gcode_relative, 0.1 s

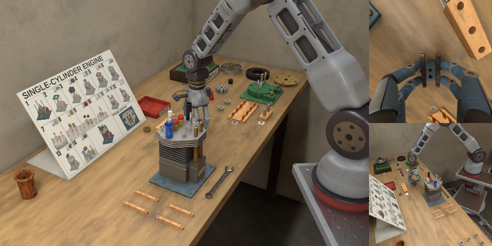R 647 -427 42, 0 0 -100, 35 -94 0, 36, tips 18 -26 147, 18 26 147, -18 26 147, -18 -25 147. Base. Camera 755 753 761, -5 -85 -52, -100 6 0

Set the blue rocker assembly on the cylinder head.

G91 G1 X0.0 Y0.0 Z0.0 A0.0 B0.0 C0.0 S19.4
M100 (ring) 0.0 1.0 -1.5
